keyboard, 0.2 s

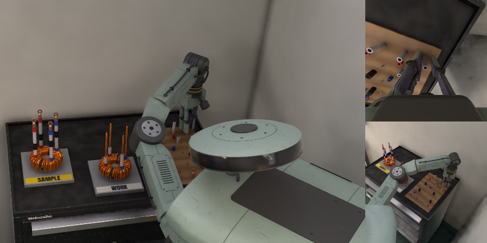R 143 1215 1767, 0 100 0, 81 0 59, 22. Base. Camera 1244, 6 56 83, 99 -10 0

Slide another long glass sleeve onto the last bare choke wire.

> x22
